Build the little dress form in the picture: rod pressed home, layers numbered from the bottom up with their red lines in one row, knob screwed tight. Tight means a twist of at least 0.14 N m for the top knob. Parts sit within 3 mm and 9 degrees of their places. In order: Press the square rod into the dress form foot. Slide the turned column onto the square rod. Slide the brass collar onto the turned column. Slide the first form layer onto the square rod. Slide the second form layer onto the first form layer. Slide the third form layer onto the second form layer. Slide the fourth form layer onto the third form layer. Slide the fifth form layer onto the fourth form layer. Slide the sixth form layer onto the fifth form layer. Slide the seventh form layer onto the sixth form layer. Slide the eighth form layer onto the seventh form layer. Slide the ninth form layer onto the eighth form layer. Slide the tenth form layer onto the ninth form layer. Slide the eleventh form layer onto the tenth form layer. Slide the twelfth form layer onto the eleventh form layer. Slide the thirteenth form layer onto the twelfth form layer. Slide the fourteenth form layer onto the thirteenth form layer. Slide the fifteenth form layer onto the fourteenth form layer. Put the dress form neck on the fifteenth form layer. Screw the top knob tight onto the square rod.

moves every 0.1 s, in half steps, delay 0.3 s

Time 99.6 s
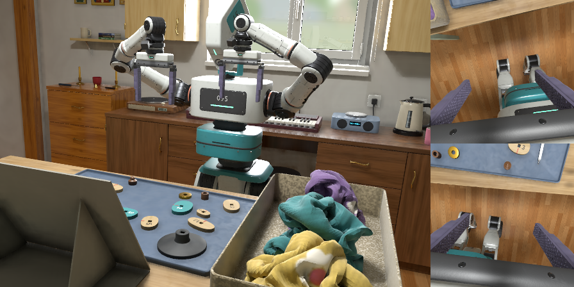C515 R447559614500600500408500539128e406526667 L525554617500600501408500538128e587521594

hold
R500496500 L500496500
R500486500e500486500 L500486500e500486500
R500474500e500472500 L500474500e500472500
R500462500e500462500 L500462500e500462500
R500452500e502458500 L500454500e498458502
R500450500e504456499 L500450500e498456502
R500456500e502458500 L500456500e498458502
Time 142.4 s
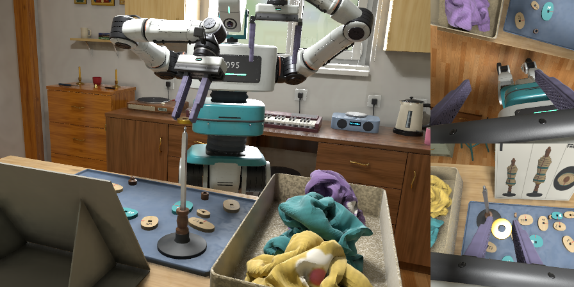C515 R482549496476583449410500543038e432498566 L547517579500600501400500497128e613485584

R505506440498496502500
R503512456
R500514474
R500512490
R502508498
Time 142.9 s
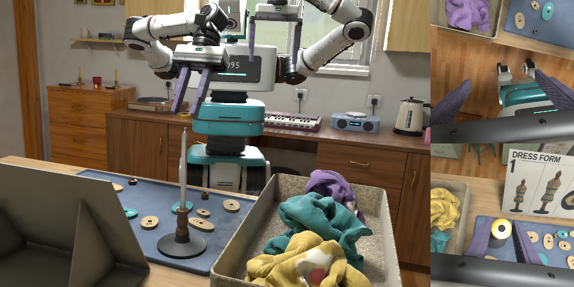C515 R483544477479583448407500538038e443499563 L547517579500600501400500497128e613485584

hold
R500502500
hold
hold
hold
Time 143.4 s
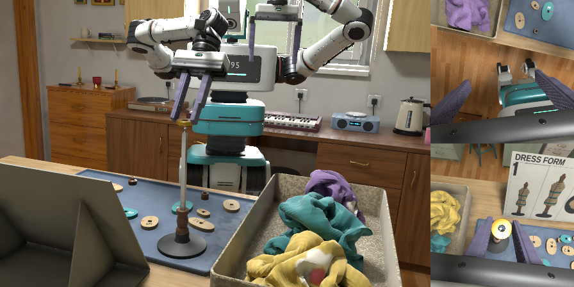C515 R484547474479582447407500537038e445501562 L547517579500600501400500497128e613485584

R500502500
R498506498
R498512498
R500516500
R502520500
R500522500
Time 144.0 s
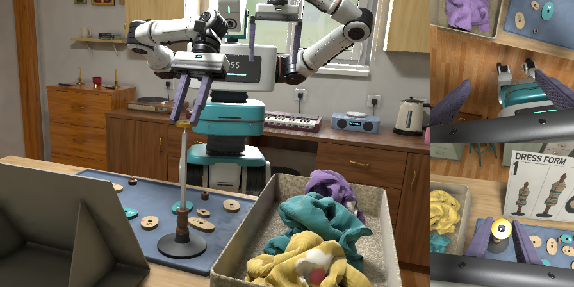C515 R483548473479582447407500537038e445502562 L547517579500600501400500497128e613485584

R500520500
R500520500
R500524500
R498530500
R500538500
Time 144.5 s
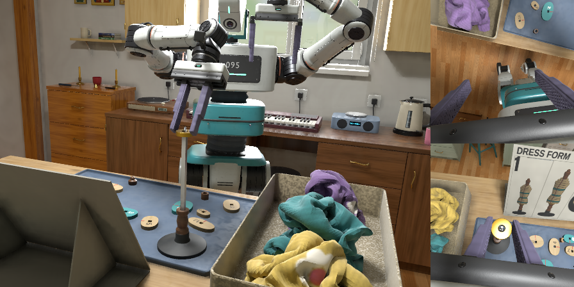C515 R484553473479582447407500537038e444504561 L547517579500600501400500497128e613485584

R500544500
R500548500
R500554502
R500558502
R502560502
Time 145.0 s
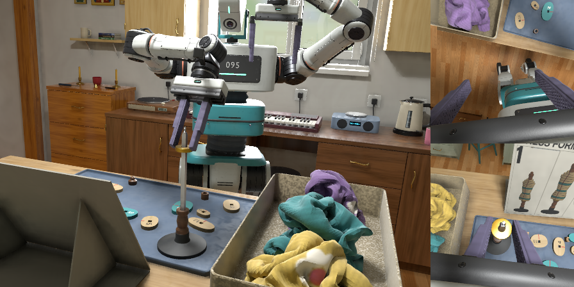C515 R483564473479582447407500537038e443508560 L547517579500600501400500497128e613485584

R502560500
R500560500
R500560500
R502556500
R500550500
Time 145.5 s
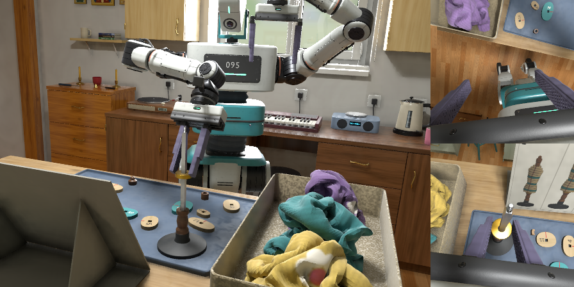C515 R484580473479582447407500537038e442515559 L547517579500600501400500497128e613485584

R500542500500498500500
R500534500
R502528500
R502522500
R500518500
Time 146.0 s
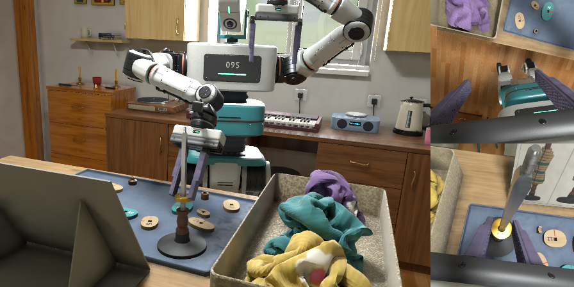C515 R483594473479582447407500537038e443522558 L547517579500600501400500497128e613485584

R498516502
R498512500
hold
hold
hold
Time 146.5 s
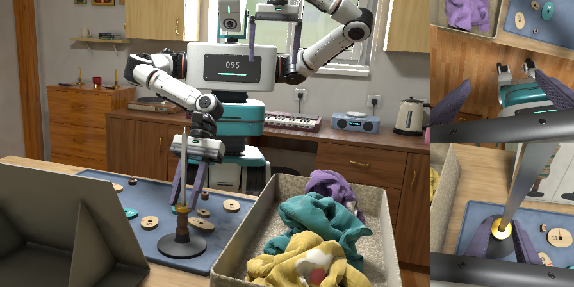C515 R484600473479582447407500537039e444526558 L547517579500600501400500497128e613485584

R500502500500500500531
hold
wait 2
R500500500
hold
R499498504
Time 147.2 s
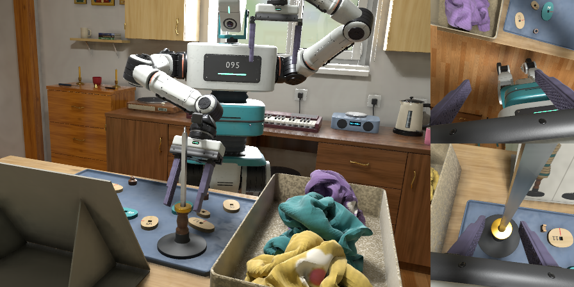C515 R484600473479582447407500537070e444526558 L547517579500600501400500497128e613485584

R503496509
R505494517
R513492530
R515488537
R514488539
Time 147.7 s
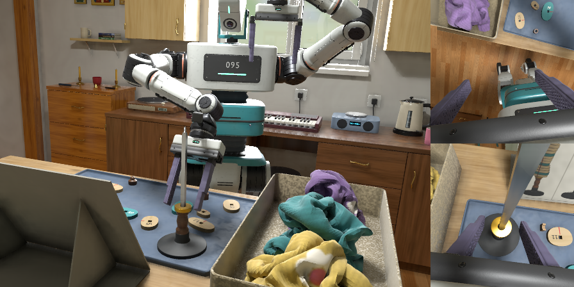C515 R484599475479582447407500537070e443526558 L547517579500600501400500497128e613485584

R511492532
R510496524
R506498513
hold
hold
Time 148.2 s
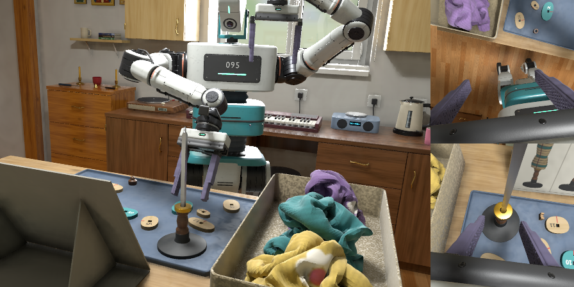C515 R487597484479582446407500537070e440523558 L547517579500600501400500497128e613485584

hold
R495502505
R487502508500498500500
R475504514500494500500
R463506518500492500500
R447508526500490500500
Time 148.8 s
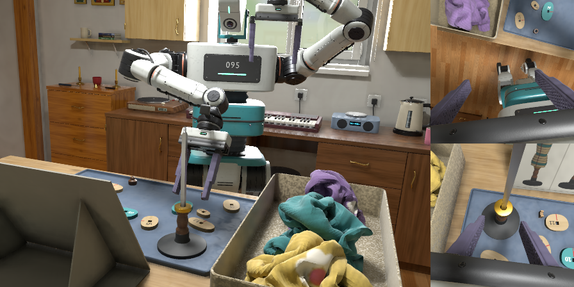C515 R488597485479582447407500537070e440522559 L547517579500600501400500497128e613485584

R436508535500488500500
R427510539500486500500
R419510542502484500500
R414512545502482500500e405492562
R414512547500482500500
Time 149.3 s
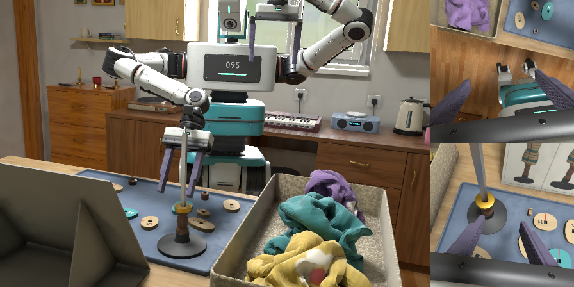C515 R476598492484582445404500529070e424521564 L547517579500600501400500497128e613485584

R413510549500484500500
R413510549502484500500
R416512548502484500500
R416514546500484500500
R416514544500484500500
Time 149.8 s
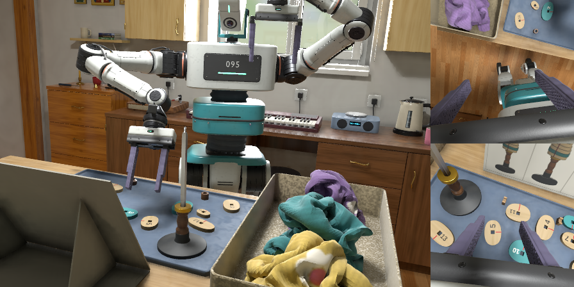C515 R453601504493582443401500513070e398521582 L547517579500600501400500497128e614484584

R416516544500484500500
R419518542500486500500
R419520540502488500500
R421520538502488502500
R425522539500488502500
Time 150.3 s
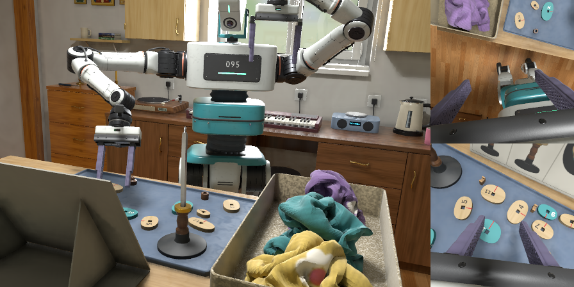C515 R429605517503582442400501496070e382524609 L547517579500600501400500497128e614484584

R432528536500492500500
R440536531500494500500
R454542525
R467542519500498500500
R482540509
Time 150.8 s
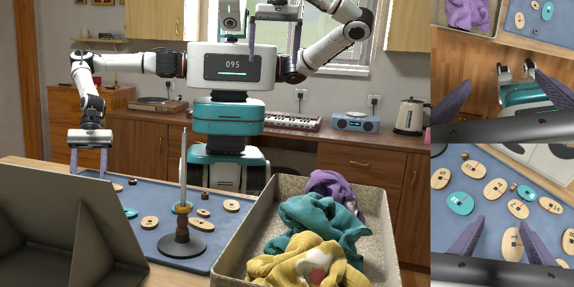C515 R409611527509582443401501486070e378528631 L547517579500600501400500497128e614484584

R493536503
R498528500
R500520500
hold
R500502500
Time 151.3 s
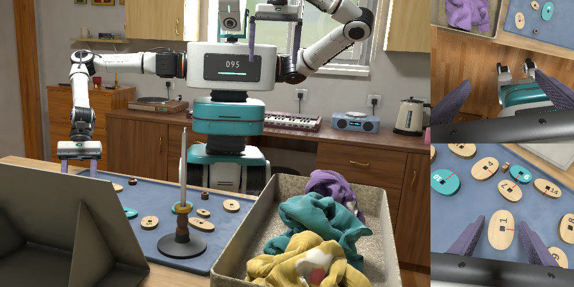C515 R401622532510582443401501484070e378528632 L547517579500600501400500497128e614484584

hold
R500500498502498500475
hold
R500500498500500500500
hold
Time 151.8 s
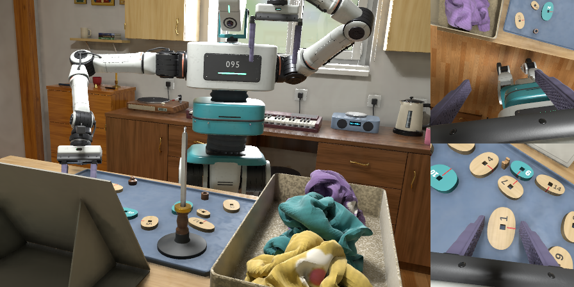C515 R401625532510582443401501484069e378528631 L547517579500600501400500497128e614484584

hold
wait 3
R500492500
R500484500
R500470498
R503456496
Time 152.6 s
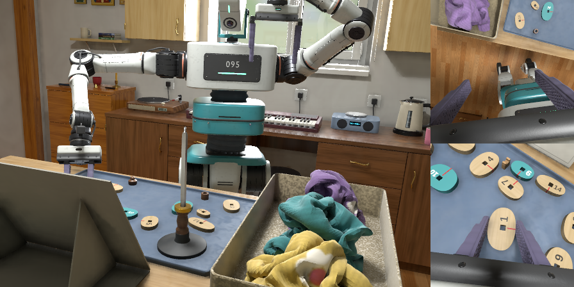C515 R401625531510582444401501483053e378528630 L547517579500600501400500497128e614484584

R513442492500504500500
R525434484500506500500
R539432472500508502500
R552434466500510500500
R557432460500512500500
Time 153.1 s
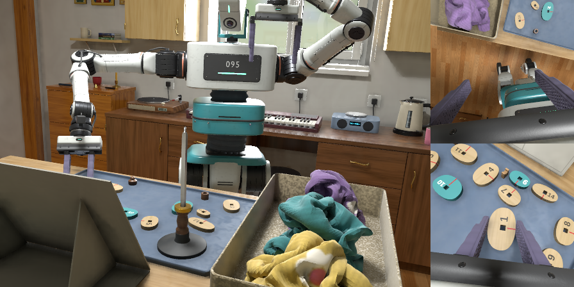C515 R402615531509582444401501484053e378528635 L547517579500600501400500497128e614484584

R559432457500512500500
R562432455500514500500
R563434457500514500500
R567436458498514500500
R567438458498512500500
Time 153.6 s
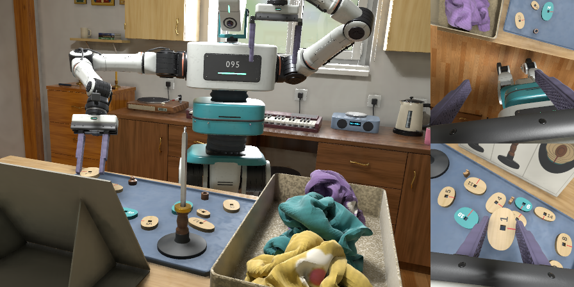C515 R415596521503582443400500494053e378526624 L547517579500600501400500497128e614484583

R565438458500512500500
R563436457500514500500
R562434455500514500500e549458423
R560434455500512500500
R560434455500512500500
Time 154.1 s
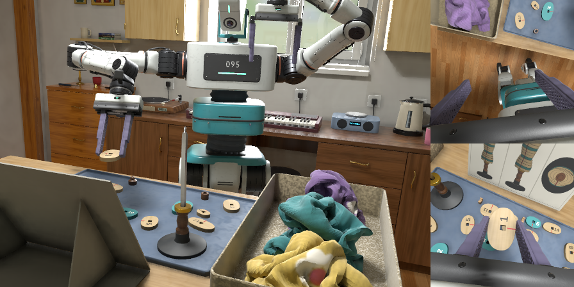C515 R433578510496582443400500508053e385520602 L547517579500600501400500497128e614484583

R562438455498512500500
R562440455498512500500
R562442455498512500500
R562446455498512500500
R562452455498512500500
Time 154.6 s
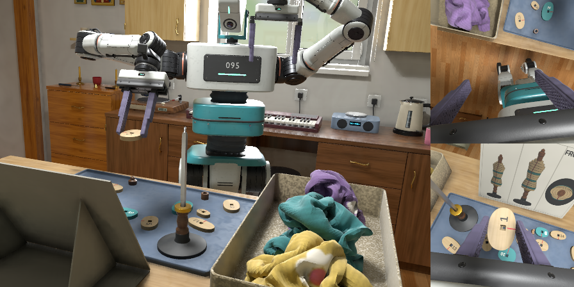C515 R450560497488582444402500520053e400509582 L547517579500600501400500497128e613485584

R564460455500510500500
R566466456500508500500
R564480455498506500500
R559494457498504500500
R550506463498504502500
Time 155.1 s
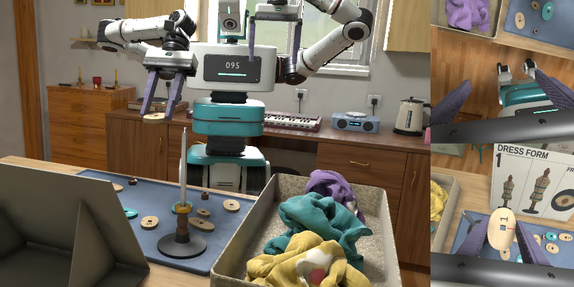C515 R468547485482582446405500531053e423501569 L547517579500600501400500497128e613485584

R541512472
R525514484
R509514491498500498500
hold
hold
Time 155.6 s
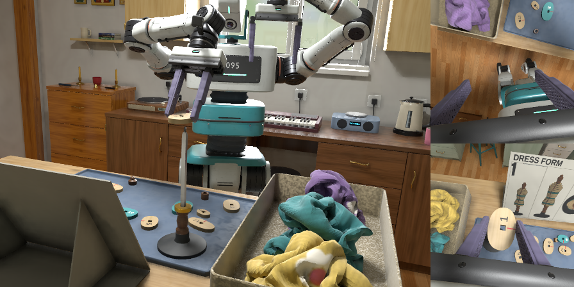C515 R483545475479582447407499536053e444501562 L547517579500600501400500497128e613485584

hold
hold
R500500500
R500502502
R502504502
R500506500
